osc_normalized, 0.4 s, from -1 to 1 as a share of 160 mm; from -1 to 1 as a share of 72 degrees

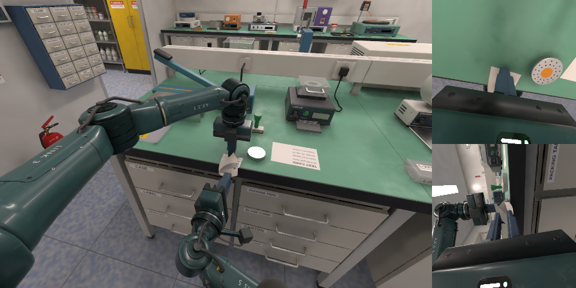R 454 81 871, 99 -11 -5, -6 -14 -99, 14. L 578 93 863, 0 -1 -100, 0 -100 1, 0. Head 15 38. Camera 111 22 1267, 76 20 -61, 26 -97 0

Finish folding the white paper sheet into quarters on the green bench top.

[-0.028, 0.003, -0.005, -0.003, -0.006, -0.001, 0.75, 0.000, 0.000, 0.000, 0.000, 0.000, 0.000, 1.00, 0.000, 0.000]
